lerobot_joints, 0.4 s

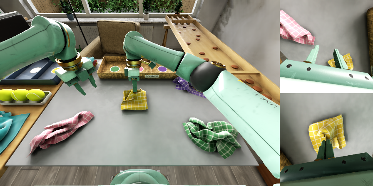R joints 97 -1 -78 59 140 -132 19, 539 25 833, -31 0 -95, -95 0 31, 2. L joints 99 51 -72 115 137 -129 -16, 490 227 893, 0 0 -100, 80 -59 0, 46. Torso joints 180. Base. Head 0 52. Camera 217 0 1204, 62 0 -78, 0 -100 0
{"right_j1.pos": 97.1, "right_j2.pos": -1.4, "right_j3.pos": -78.2, "right_j4.pos": 58.9, "right_j5.pos": 139.6, "right_j6.pos": -131.7, "right_j7.pos": 19.4, "right_grip.pos": 2, "left_j1.pos": 98.8, "left_j2.pos": 50.7, "left_j3.pos": -72.1, "left_j4.pos": 115.0, "left_j5.pos": 137.4, "left_j6.pos": -129.3, "left_j7.pos": -16.2, "left_grip.pos": 42, "t1.pos": 179.8, "forward.pos": 0.0, "left.pos": 0.0, "turn_left.pos": 0.0, "pan.pos": -0.1, "tilt.pos": 51.6}

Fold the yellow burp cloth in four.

{"right_j1.pos": 94.4, "right_j2.pos": -6.7, "right_j3.pos": -76.1, "right_j4.pos": 45.4, "right_j5.pos": 132.3, "right_j6.pos": -130.4, "right_j7.pos": 9.4, "right_grip.pos": 0, "left_j1.pos": 98.8, "left_j2.pos": 50.7, "left_j3.pos": -72.0, "left_j4.pos": 115.0, "left_j5.pos": 137.4, "left_j6.pos": -129.3, "left_j7.pos": -16.2, "left_grip.pos": 42, "t1.pos": 179.8, "forward.pos": 0.0, "left.pos": 0.0, "turn_left.pos": 0.0, "pan.pos": -0.2, "tilt.pos": 51.6}
